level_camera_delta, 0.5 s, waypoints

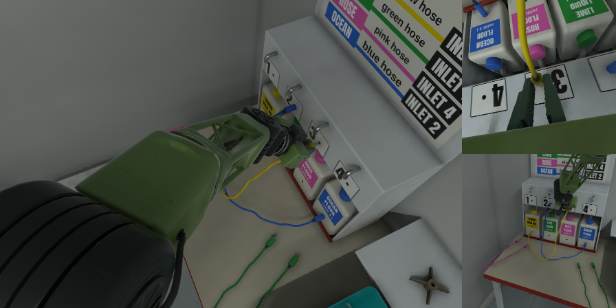R 191 720 416, 64 71 29, -41 0 91, 16. Base. Camera 1015, -1 88 48, 100 1 0

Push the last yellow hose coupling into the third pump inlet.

R509500505500500500484 B500500500
